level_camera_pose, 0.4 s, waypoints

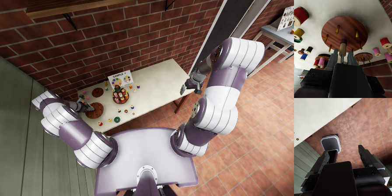R 296 608 406, 0 100 0, 100 0 10, 94. L -506 838 394, 26 90 36, -80 0 60, 31. Base. Camera 1740, 0 86 51, 100 0 0
R574652351500600500600500510094 L373710348526590536420500560031 B500500500

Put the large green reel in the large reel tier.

L363706338524594526426500568040
